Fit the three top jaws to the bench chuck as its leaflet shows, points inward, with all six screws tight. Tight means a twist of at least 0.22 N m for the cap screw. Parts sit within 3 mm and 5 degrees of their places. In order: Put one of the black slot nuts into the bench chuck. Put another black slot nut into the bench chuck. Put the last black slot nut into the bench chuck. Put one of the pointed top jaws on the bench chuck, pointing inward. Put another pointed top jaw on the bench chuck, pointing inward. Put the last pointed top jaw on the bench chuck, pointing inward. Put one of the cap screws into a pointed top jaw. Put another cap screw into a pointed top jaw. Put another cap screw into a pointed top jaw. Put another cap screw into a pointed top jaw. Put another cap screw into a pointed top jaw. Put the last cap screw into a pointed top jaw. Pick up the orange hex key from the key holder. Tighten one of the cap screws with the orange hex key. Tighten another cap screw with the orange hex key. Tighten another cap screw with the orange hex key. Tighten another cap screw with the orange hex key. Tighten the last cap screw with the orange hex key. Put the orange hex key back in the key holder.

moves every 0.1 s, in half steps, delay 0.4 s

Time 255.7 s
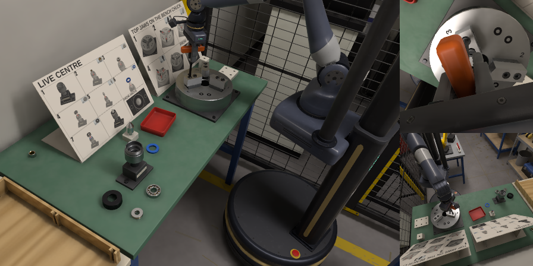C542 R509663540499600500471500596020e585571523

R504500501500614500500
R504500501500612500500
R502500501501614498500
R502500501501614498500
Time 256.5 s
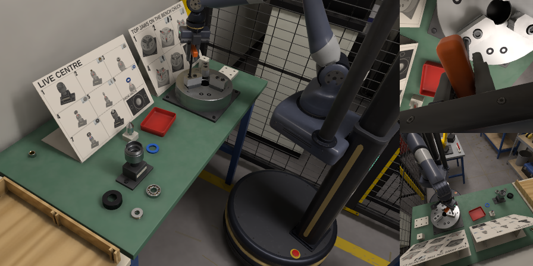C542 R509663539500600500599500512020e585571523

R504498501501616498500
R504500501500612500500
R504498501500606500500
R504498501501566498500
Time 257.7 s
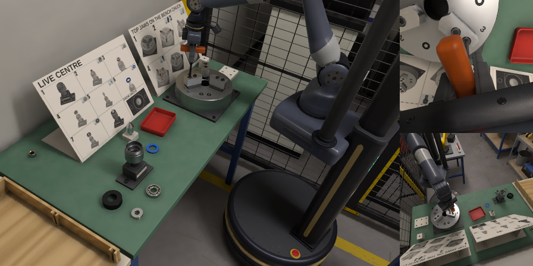C542 R509663539499600500498500400020e585571523

R503498499500390500500
R504498499500388500500
R504498499500386500500
R504498501500386500500
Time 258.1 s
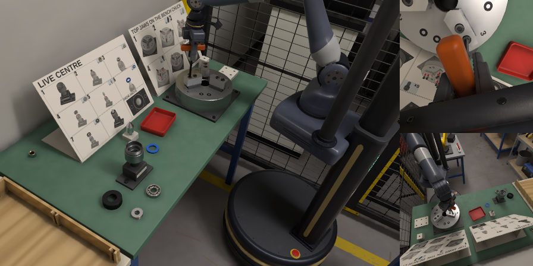C542 R509661539499600500538501407020e586570523

R504498501500386500500
R504498501500388500500
R503498499500388500500
R502498501500386500500
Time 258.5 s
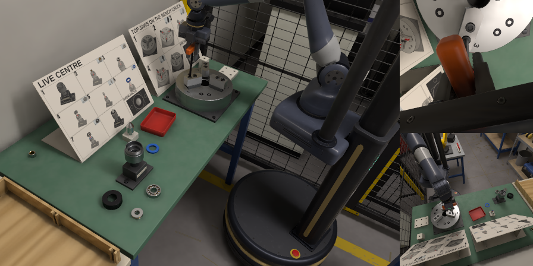C542 R509661539499600500595501469020e586570523

R504498501500386500500
R504498501500388500500
R504496501500388500500
R504496501500386500500
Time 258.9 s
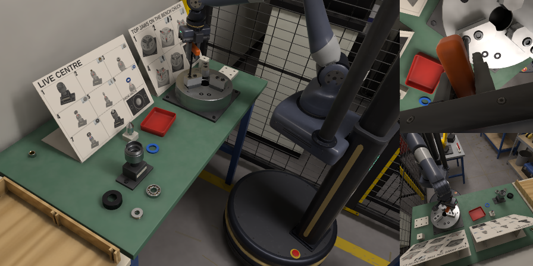C542 R509661539500600500585500553020e586570523

R502498501500386500500
R502498501500384500500
R502498501500386500500
R503498503499388502500
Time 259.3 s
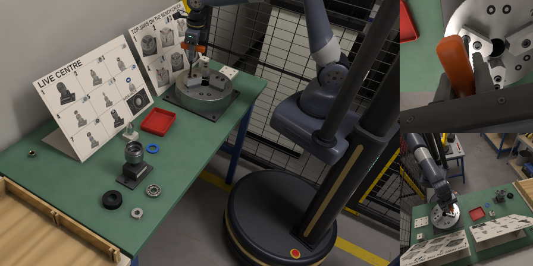C542 R510661539500600500515500599020e586570523

R501498503499388502500
R502498501500386500500
R503498499502386501500
R502498501501386503500
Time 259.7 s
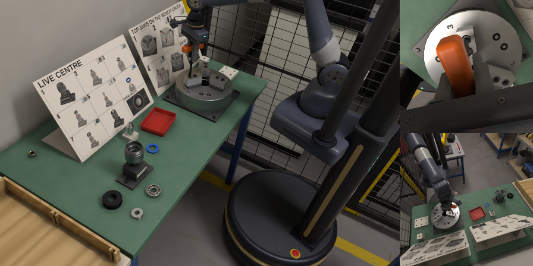C542 R509661539500600500433500575020e585570523

R502496501500384500500
R502498501500394500500
R502498501500436500500
R504498501500476500500
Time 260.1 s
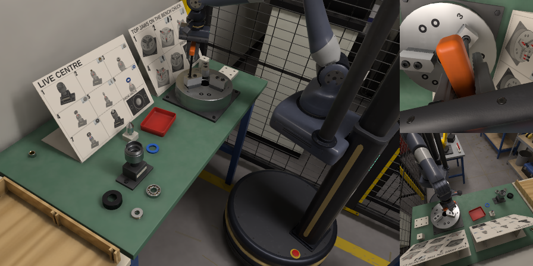C542 R509661540499600501400499497020e585570523

hold
hold
R503498499499504502500
R503500499499506502500
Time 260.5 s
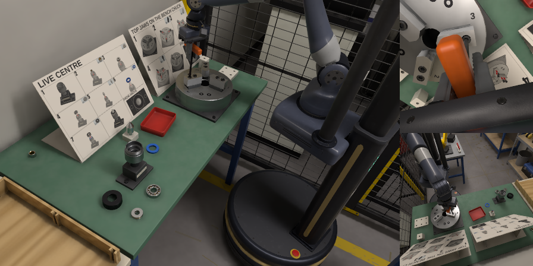C542 R509661540499600500420500440020e585570523

R502504501500508500500
R502508501500518500500
R502506501500556500500
R504502501500594500500
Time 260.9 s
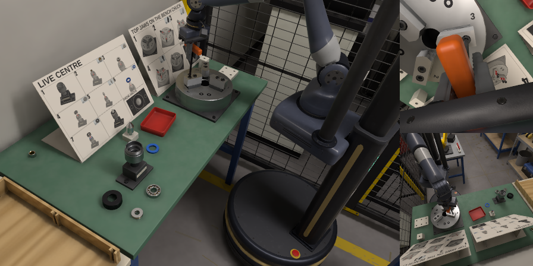C542 R509661540499600500420499440020e586570523

R504500501500612500500
R504500501500616500500
R504500499500614500500
R504500499500616500500
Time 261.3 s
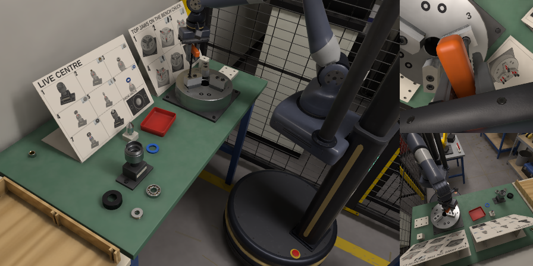C542 R509663540499600500405499468020e585571523

R504500499500616500500
R504500501498616499500
R504500501498618499500
R504500499500616500500
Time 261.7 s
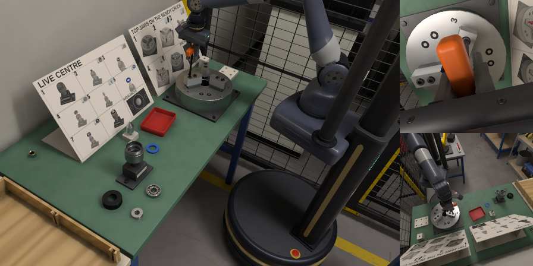C542 R509663540499600501415499552020e585571523

R504500499500614500500
R502500501498614499500
R502498501498616499500
R503498499501616498500
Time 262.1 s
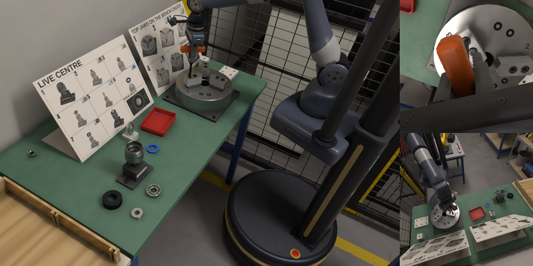C542 R510663539499600500488500599020e585571523

R503498499500616500500
R502500501500614500500
R504498501500616500500
R502498501500616500500
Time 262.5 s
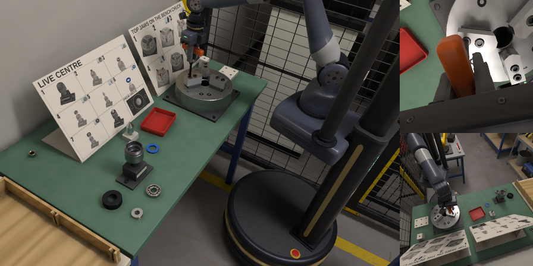C542 R509663539499600500569500573020e585571523

R502498501500618500500
R502498501500614500500
R504498501500614500500
R504498501500616500500
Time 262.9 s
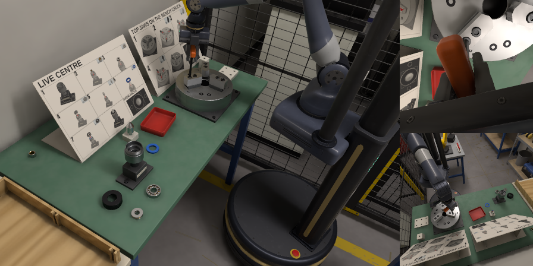C542 R509663539500600500600500493020e585571523

R504498501500618500500
R502500501500608500500
R502500501500566500500
hold
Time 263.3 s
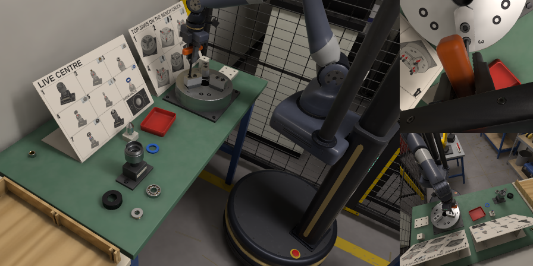C542 R509663539499600500558500419020e585571523

R504498501500504500500
hold
hold
R502490501500484500500
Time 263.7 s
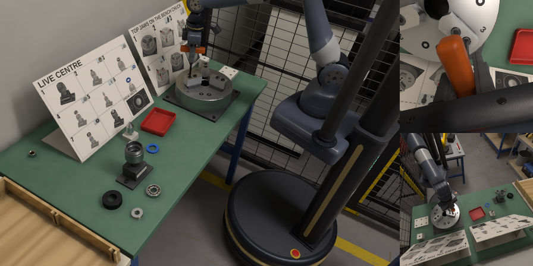C542 R509663539499600500499500400020e585571523

R502484501500464500500
R503486499500430500500
R503494499500402500500
R503498499500388500500
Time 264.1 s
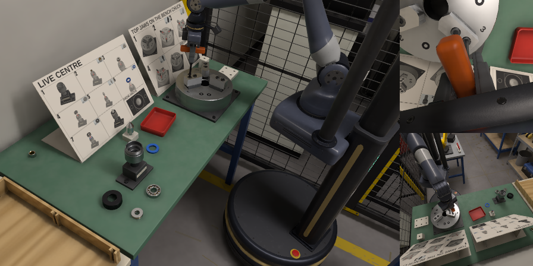C542 R509663539499600500500500400020e585571523

R504498499500388500500
R504498501500386500500
R504498501500386500500
R504498501500384500500
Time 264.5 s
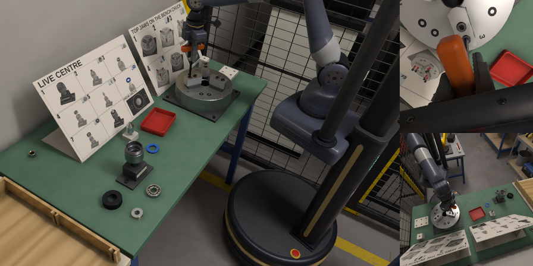C542 R509661539499600500556500417020e585570523

R504498499500386500500
R504498499500388500500
R504498501500386500500
R504498501500386500500
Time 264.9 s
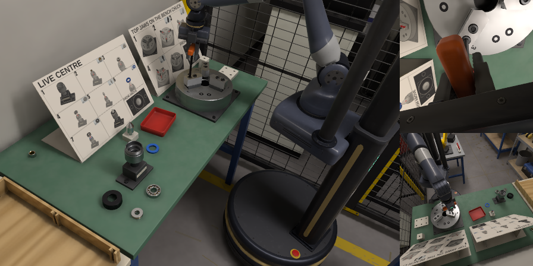C542 R509661539500600500599500490020e585571523

R502498501500386500500
R502496501499388502500
R504498501500384500500
R503498503500384500500
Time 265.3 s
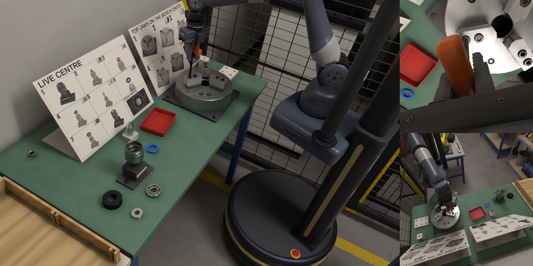C542 R510661539500600500572500570020e585570523

R502498501500384500500
R502498501500386500500
R502498501500386500500
R502498501500386500500
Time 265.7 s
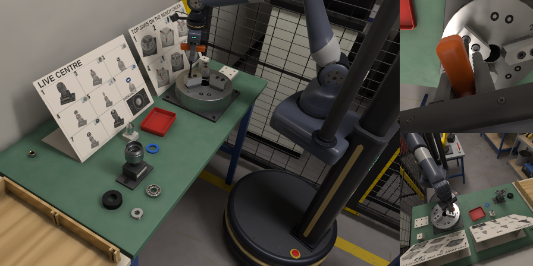C542 R510661539500600501493499600020e586570523

R504496501499384502500
R502496501499384502500
R502498501502386501500
R502500501502384501500
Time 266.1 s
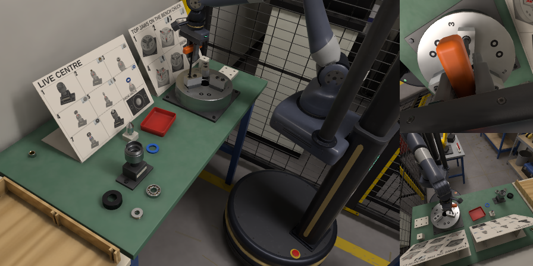C542 R509661539500600500420500559020e585571523

R502498501500396500500
R502496501500436500500
R502498501500478500500
hold
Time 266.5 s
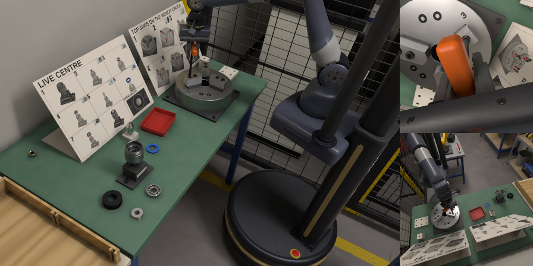C542 R509661539499600501403499475020e585570523

hold
R504498501499502502500
R504500499499506502500
R504506499500508500500
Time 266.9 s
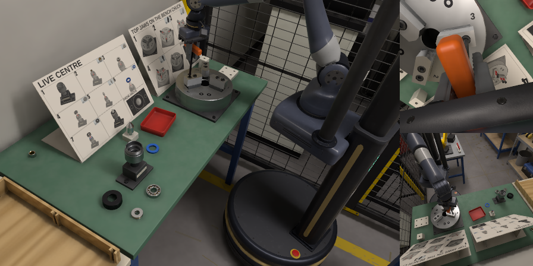C542 R509662540499600500420500440020e585571523

R502508501500516500500
R502506501500554500500
R504500501500594500500
R504500501500614500500
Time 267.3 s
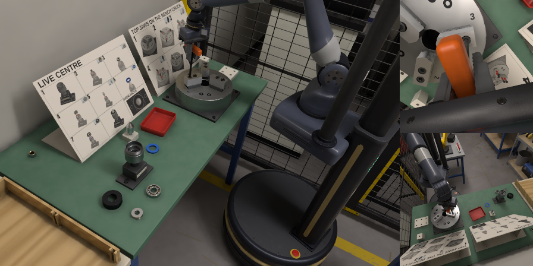C542 R509662539499600500419499442020e586570523

R504500501500614500500
R504500501500618500500
R504500501500616500500
R504500501500614500500
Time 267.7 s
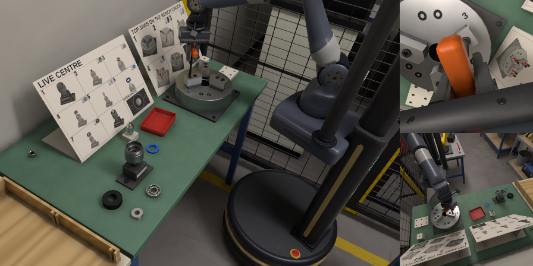C542 R509663540499600500401499488020e585571523

R504500499500618500500
R504500499500618500500
R504500501500616500500
R504500501498616499500
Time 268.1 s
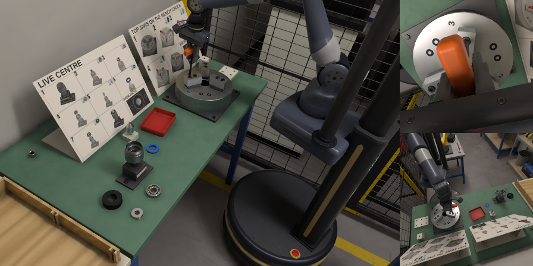C542 R509663540499600501428499569020e585571523

R504500501498614499500
R503500499501616498500
R503500499501618498500
R504500501500616500500
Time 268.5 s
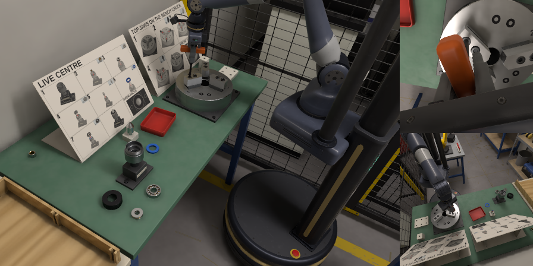C542 R510663539499600501509500600020e585571523

R504500501500616500500
R502498501500616500500
R502498501501616498500
R502498501500618500500
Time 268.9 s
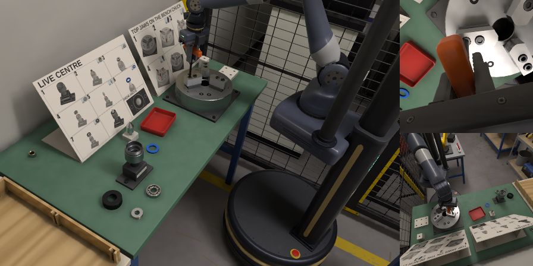C542 R509663539500600500583500556020e585571523

R504500501500618500500
R504498501500616500500
R504498501498614499500
R502498501499614497500
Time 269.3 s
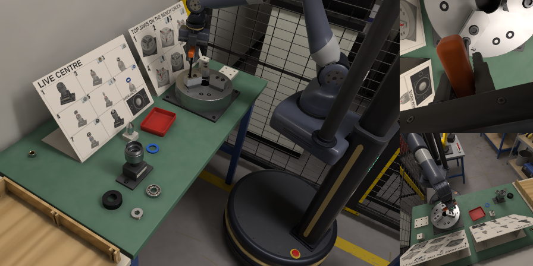C542 R509663539500600500596500471020e585571523

R502498501501610498500
R502498501500566500500
R504498501
R504498501500502500500
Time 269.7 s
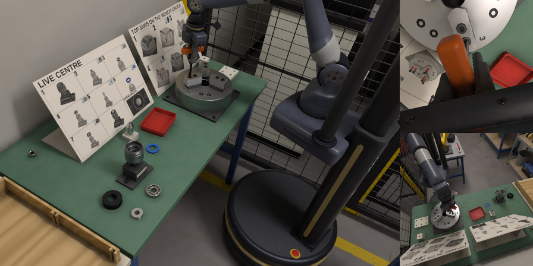C542 R509664539499600499538500408020e585571523

hold
R503498499501498498500
R503490499500484500500
R504484499500464500500
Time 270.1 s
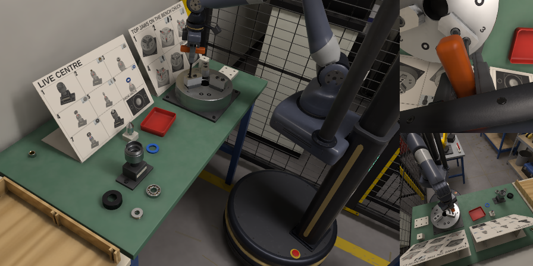C542 R509664539499600499499499400020e585571523

R504486499500432500500
R503494499500402500500
R503498499500390500500
R502498501500388500500
R504498501499388502500
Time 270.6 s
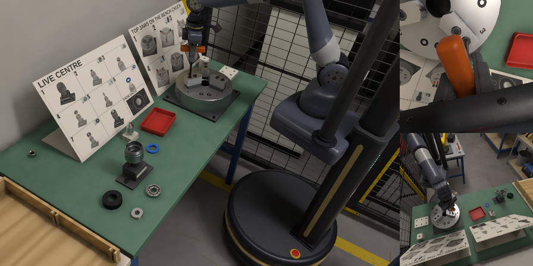C542 R509662539499600500512500401020e585571523

R504498499499388502500
R504498499500386500500
R504498501500384500500
R504498501500386500500
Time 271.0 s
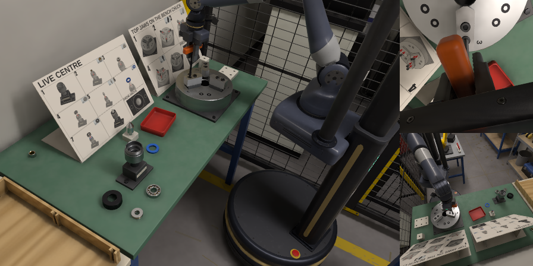C542 R509662539500600500580500440020e585571523

R504498501500386500500
R504498501500386500500
R504498501500384500500
R502496501500388500500
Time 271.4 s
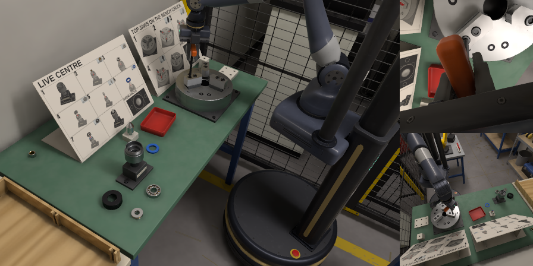C542 R509662539500600500598500522020e585570523

R502496501500386500500
R502498501500384500500
R504498501500386500500
R503498503499386502500
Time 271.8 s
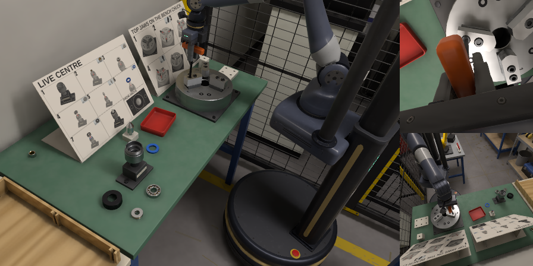C542 R510662539500600500545500589020e585570523

R501498503499388502500
R502498501502386501500
R502498501502386501500
R502498501500384500500
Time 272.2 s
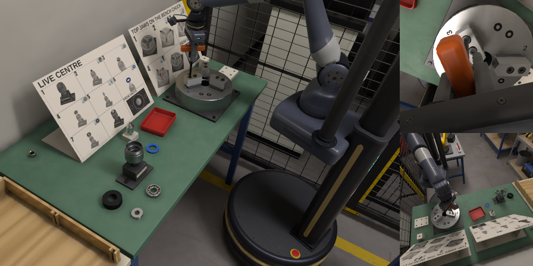C542 R510662539500600500461500592020e585570522

R502498501500386500500
R502498501500388500500
R503496499500392500500
R502496501499434502500
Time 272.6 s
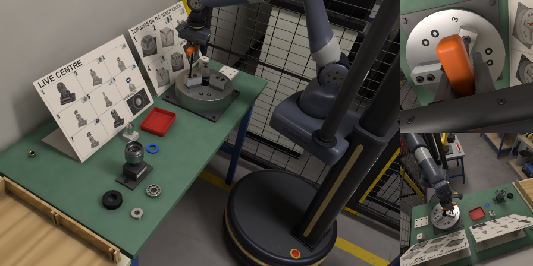C542 R510662539499600501404499530020e586570523

R502498501499478502500
hold
hold
R502500501500502500500
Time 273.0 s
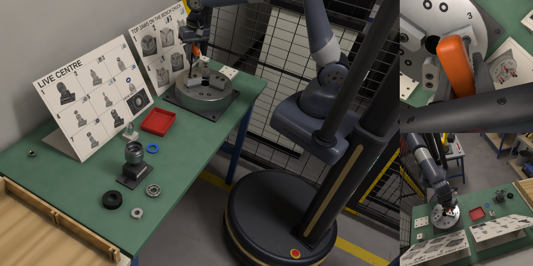C542 R509662539499600500415500447020e585570523

R502502501500506500500
R504504501500508500500
R504508501500518500500
R504506501500556500500
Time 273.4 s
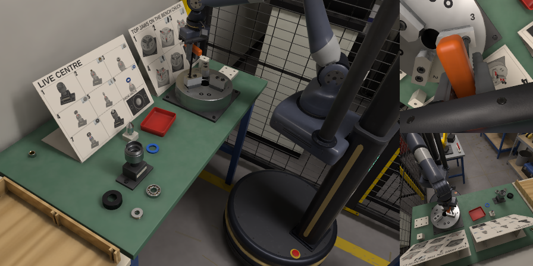C542 R509662539499600500421499439020e586570523

R504500501500594500500
R504498499500612500500
R504498499501616498500
R504498499499616497500
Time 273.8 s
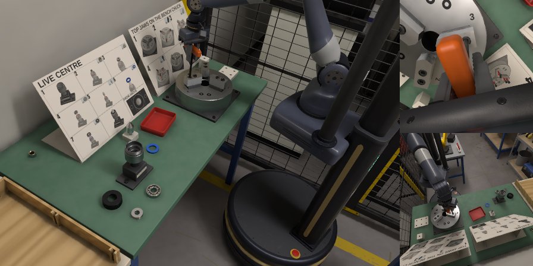C542 R509663540499600500416499446020e585571523

R504498501498616499500
R504498501500616500500
R504498499500616500500
R504498499500614500500
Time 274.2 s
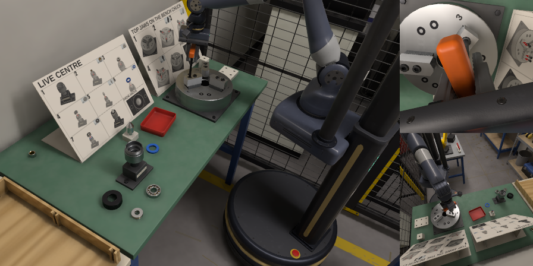C542 R509664540499600501402499521020e585571523

R504498499500616500500
R503498499500616500500
R503498499500616500500
R502498501498618499500
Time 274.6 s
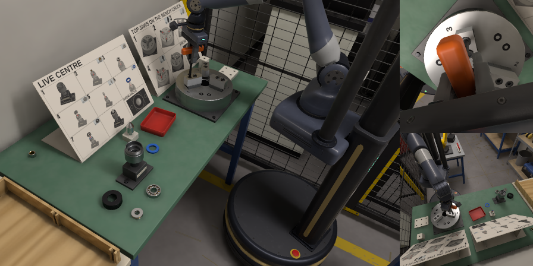C542 R510664539499600500455499589020e585571523

R502498501498616499500
R502498501500616500500
R503498499500616500500
R504498499500614500500
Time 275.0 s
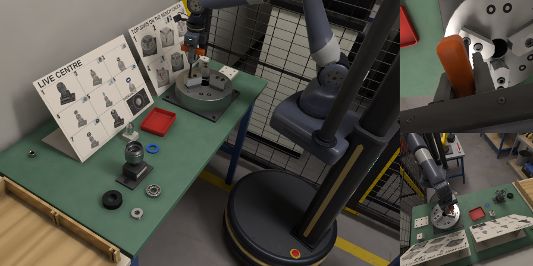C542 R510664539499600501541500591020e585571523

R504498501500616500500
R502498501500618500500
R502498501500616500500
R502498501500618500500
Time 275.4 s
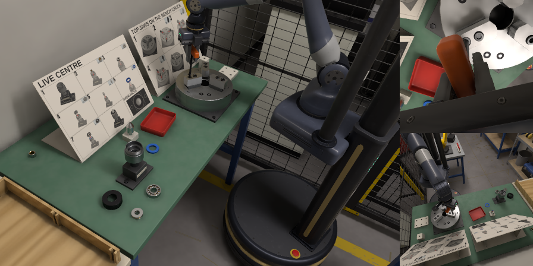C542 R509664539500600500596500527020e585571523

R502498501500614500500
R504498501500614500500
R504498501500608500500
R504498501500568500500
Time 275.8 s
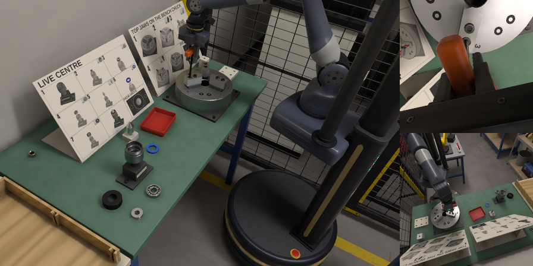C542 R509664539499600500581500442020e585571523

R504498501501524498500
hold
hold
R504492501500484500500
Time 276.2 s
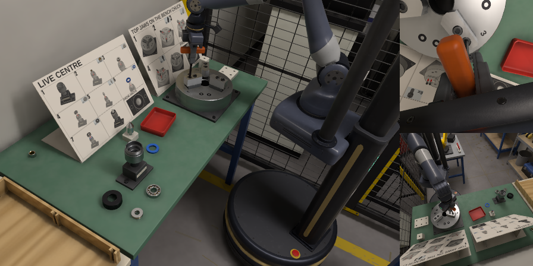C542 R509664539499600500509500400020e585571523

R504484501500462500500
R503486499500430500500
R503494499500402500500
R503498499500390500500
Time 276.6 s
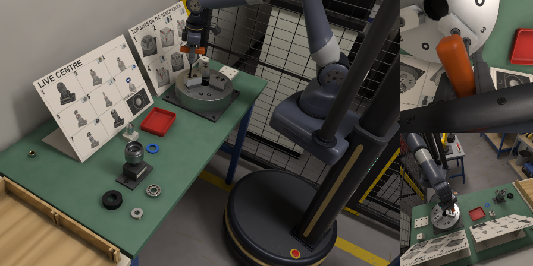C542 R509664539499600500499500400020e585571523

R503498499500388500500
R504498499500386500500
R504498501500384500500
R504496501499384502500
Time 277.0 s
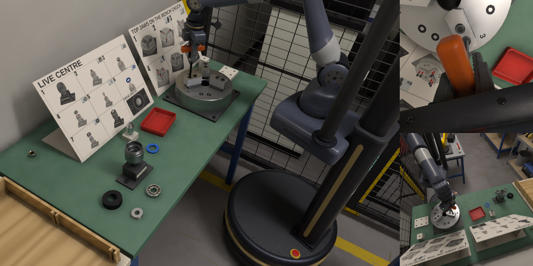C542 R509662539500600500547500412020e585571523

R504496501499386502500
R504498501500386500500
R502498501500386500500
R502498501500388500500
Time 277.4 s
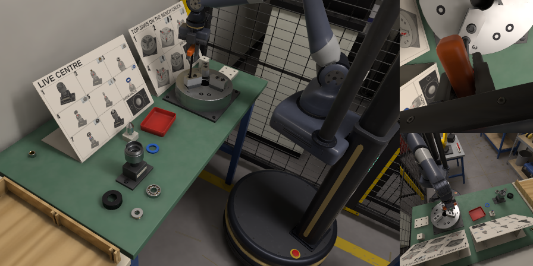C542 R509662539500600500598500479020e585571523

R504498501500386500500
R504498501500386500500
R504498501500386500500
R504498501502386501500
